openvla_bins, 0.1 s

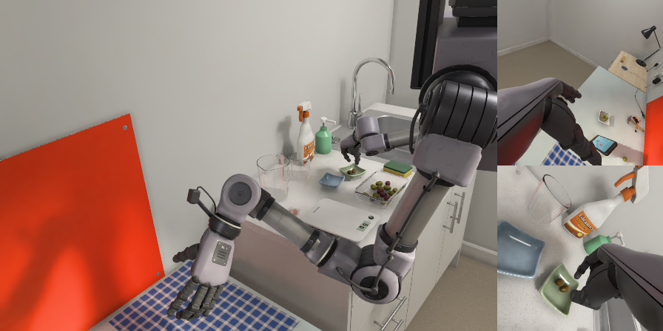R 410 -21 1651, 33 73 61, -52 -40 76, 10, tips 15 29 124, 22 64 125, 5 44 74, -11 40 66, -27 37 59. L -141 235 831, -65 57 50, -11 -72 69, 96, tips 15 12 123, 26 -105 124, 5 -106 125, -16 -106 122, -40 -102 103. Base. Camera 851, -7 -88 -47

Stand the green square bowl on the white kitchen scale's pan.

128 128 128 128 128 128 28 128 128 128 128 128 128 128 128 128 128 128 128 128 128 128 128 128 128 128 128 128 255 128 128 128 128 128 128 128 128 128 128 128 128 128 128 128 128 128 128
